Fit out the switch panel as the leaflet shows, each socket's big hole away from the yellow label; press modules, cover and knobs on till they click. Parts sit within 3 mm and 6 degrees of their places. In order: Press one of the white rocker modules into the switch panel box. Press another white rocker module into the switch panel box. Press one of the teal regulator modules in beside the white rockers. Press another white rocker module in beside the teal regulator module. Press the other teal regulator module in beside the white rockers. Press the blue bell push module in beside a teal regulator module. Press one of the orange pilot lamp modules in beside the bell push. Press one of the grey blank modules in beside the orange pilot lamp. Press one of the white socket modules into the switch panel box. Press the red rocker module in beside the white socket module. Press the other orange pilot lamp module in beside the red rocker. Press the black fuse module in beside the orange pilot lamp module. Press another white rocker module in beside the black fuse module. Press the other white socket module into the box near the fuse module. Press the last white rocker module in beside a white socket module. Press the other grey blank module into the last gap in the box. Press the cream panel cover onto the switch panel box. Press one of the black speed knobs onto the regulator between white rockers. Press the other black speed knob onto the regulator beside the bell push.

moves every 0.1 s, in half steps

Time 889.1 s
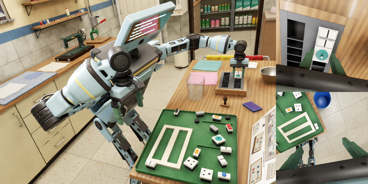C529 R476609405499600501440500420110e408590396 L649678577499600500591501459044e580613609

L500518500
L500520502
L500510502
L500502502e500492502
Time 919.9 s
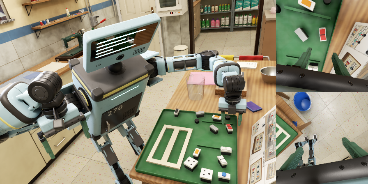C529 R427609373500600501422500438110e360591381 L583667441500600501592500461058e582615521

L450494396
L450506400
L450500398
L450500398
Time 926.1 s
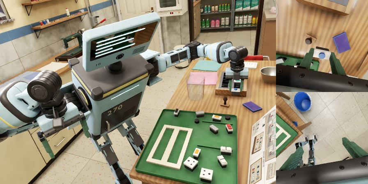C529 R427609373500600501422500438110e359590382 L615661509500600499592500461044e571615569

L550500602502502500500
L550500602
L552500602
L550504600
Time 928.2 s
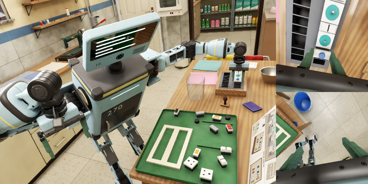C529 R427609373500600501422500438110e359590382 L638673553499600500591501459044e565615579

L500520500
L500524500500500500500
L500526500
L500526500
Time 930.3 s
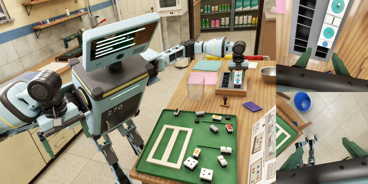C529 R427609373500600501422500438110e359590382 L633668547500600500594500467058e564614581

L435488413498474500500
L434498411498472500500
L434500409498472502500
L432500409498474502500
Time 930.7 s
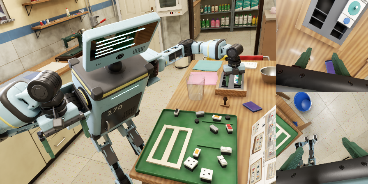C529 R427609373499600501422500438110e359590382 L619666529501600500599499486058e563613582

L432502409500474502500
L432502409500474502500
L432502409498474502500
L432502409498472500500
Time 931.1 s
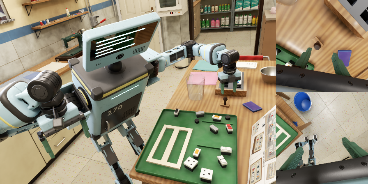C529 R427609373499600501422500438110e359590382 L605666510500600500600500506058e567615576

L434500409498472500500
L434500411498474502500
L434502411498474502500e532506441
L434502411498472502500e533502433
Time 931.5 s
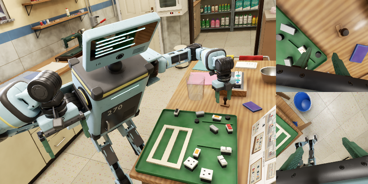C529 R427609373500600501422500438110e359589382 L590667490500600500597500525058e573617565

L432500409500472500500
L432500411500474500500
L434500411498474502500
L433502413498472502500
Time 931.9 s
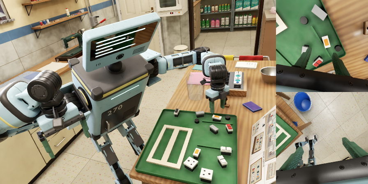C529 R427609373500600501422500438110e359590382 L576667471501600500590499544058e580619548

L432502411500472500500e516504401
L432500409500474500500
L434500409498474502500
L434502411498474502500
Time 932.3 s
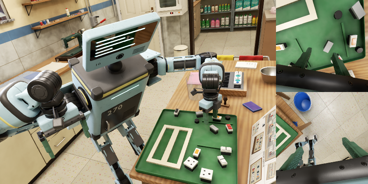C529 R427609373500600501422500438110e359590382 L562667452501600500579499561058e582620525

L433502413500474500500e488502395
L433506413500472500500e482500399
L435514413498474500500
L441524424498476500500
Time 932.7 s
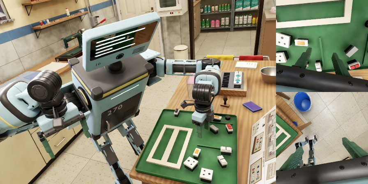C529 R427609373499600501422500438110e359590382 L548668433501600501565499576058e578621503

L451528436498480502500
L464528451498484502500
L473524465500488500500
L485516479500492500500
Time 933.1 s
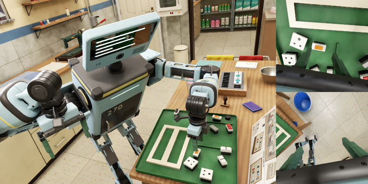C529 R427609373499600501422500438110e359590382 L539674422500600501555499584058e572625491

L490510488
hold
hold
hold
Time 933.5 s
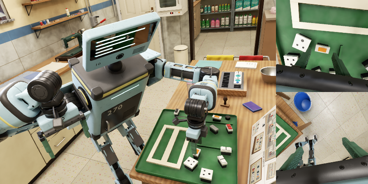C529 R427609373500600501422500438110e359590382 L538675420500600500554499584058e572626489

hold
L500514502
L500528502
L500532502502500502500e500510502
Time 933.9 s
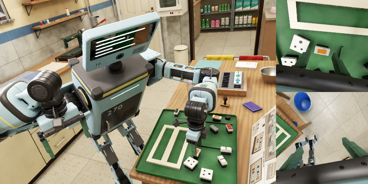C529 R427609373500600501422500438110e359590382 L538679420500600500554500584058e572627489

L500526500
L500518500
L500512500
L500506500
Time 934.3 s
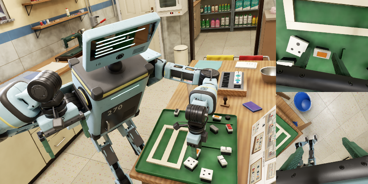C529 R427609373500600501422500438110e359590382 L538683420499600501554499584058e571629489

hold
hold
L500500500500500500460
L500500500500500500460
L500500500500500500460
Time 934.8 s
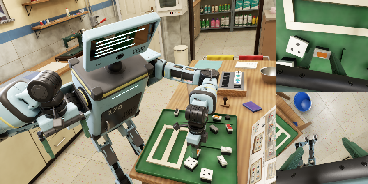C529 R427609373500600501422500438110e359590382 L538683420499600501554499584044e571629489

L500500500500500500490
L500500500500500500490
L500500500500500500490
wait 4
L500476500
L502450502
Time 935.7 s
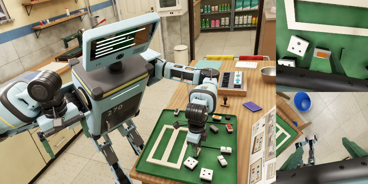C529 R427609373500600501422500438110e359590382 L538679420499600501554499584044e571628489

L506426508498506500500
L513416519500514500500
L532424543500522498500e524458543
L551444566500526498500e533466571
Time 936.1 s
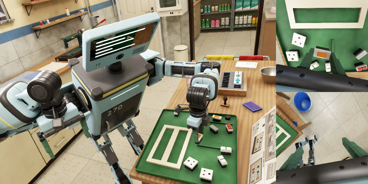C529 R427609373500600501422500438110e359590382 L543664427500600500564500577044e575620494

L565470583500528500500e534484591
L569488587502528500500e530496601
L568498589502526500500e522500601
L568500589500526500500e516498607
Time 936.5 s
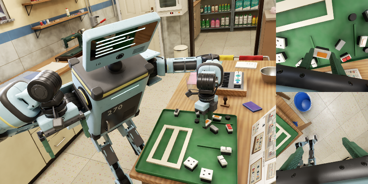C529 R427609373500600501422500438110e359590382 L557661446500600500578500563044e581618515

L568500589500526500500
L568498589500528498500
L568500589502528498500
L568502589502526498500
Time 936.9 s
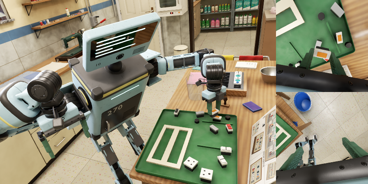C529 R427609373500600501422500438110e359590382 L572661465500600500589500545044e581618538

L570500589500526500500
L570500591500528500500
L568500591502528498500
L568500589502528498500
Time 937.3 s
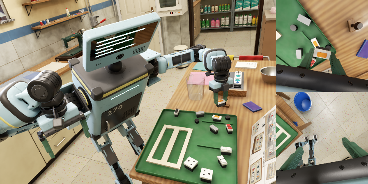C529 R427609373500600501422500438110e359590382 L587661484500600500596500526044e577617558

L568500589502528500500
L570500589500526500500
L570500589500526498500
L568500589500528498500
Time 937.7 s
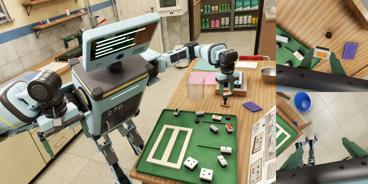C529 R427609373500600501422500438110e359590382 L601661504500600499600500507044e570615572

L568498589502528498500
L568500589502528500500
L568500589502528500500
L568500591500528500500
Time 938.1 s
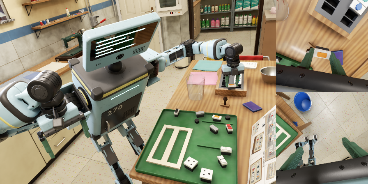C529 R427609373500600501422500438110e359590382 L616661523499600499599501486044e565614579

L568504591500528498500
L566510589502526498500e498504506
L559518576502524500500e502506500
L551522564502522500500e504504494
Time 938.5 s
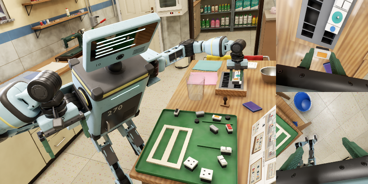C529 R427609373500600501422500438110e359590382 L629663541498600499595501468044e564614580

L540522550502518498500e508502494
L529522535502514498500e504504494
L517516521e504504496
L510510512500504500500
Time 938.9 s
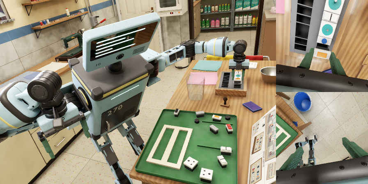C529 R427609373500600501422500438110e359590382 L635668548499600499592501460044e565614579

hold
hold
hold
L502514500
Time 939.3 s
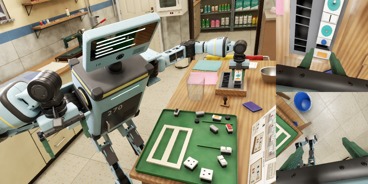C529 R427609373500600501422500438110e359590382 L635668548499600499591500459044e565615579

L502526500
L502524500
L500514500500502500500
L500514500
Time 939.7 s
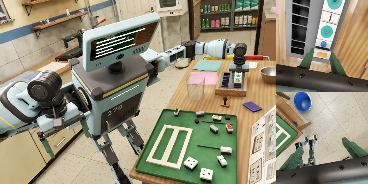C529 R427609373500600501422500438110e359590382 L635672548499600499591501459044e565615579

L500516500
L500520500
L500524498
L500526500
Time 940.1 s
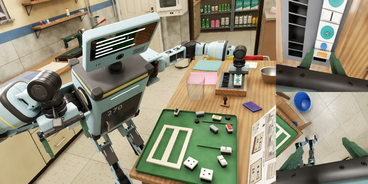C529 R427609373500600501422500438110e359590382 L635677548499600499591501459044e565615578

L500526500
L500526500
L500522500
L500510500
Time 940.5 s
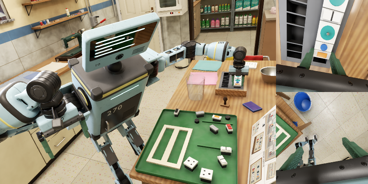C529 R427609373500600501422500438110e359590382 L635678548499600499591500459044e566615578

L500500500
L500498500
hold
hold
L500498500500500500515
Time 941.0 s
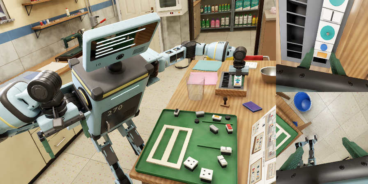C529 R427609373500600501422500438110e359590382 L635678548499600499591501459044e565615578

L500498500500500500514
hold
hold
L500496500
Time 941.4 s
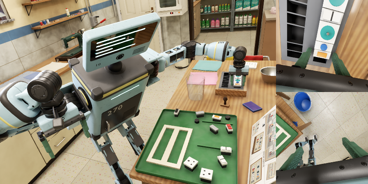C529 R427609373500600501422500438110e359590382 L635678548499600499591501459058e565615578

L500478500
L496460494500502500500
L479452473500508500500
L462456448500514500500
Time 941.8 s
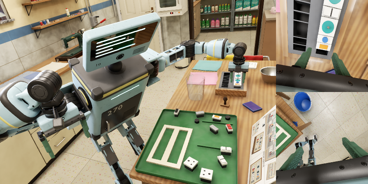C529 R427609373500600501422500438110e359590382 L632669544499600499589501455058e565614579

L449470428500516500500
L441484418500518500500
L435496415500520500500
L435500415500520500500
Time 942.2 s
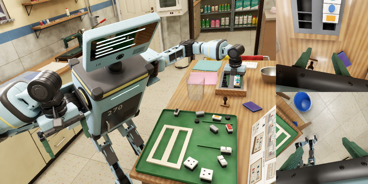C529 R427609373499600501422500438110e359590382 L620666527500600500582500443058e564614580

L435502413500518502500
L435502413500518502500
L437500413498520502500
L437500415498520500500
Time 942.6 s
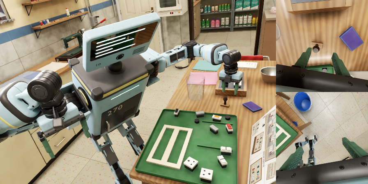C529 R427609373499600501422500438110e359590382 L606666509500600500573500432058e567615576

L435500415500518500500
Re500500500 L435502415500518500500e528506453
L437502413500520502500
L437498413498520500500
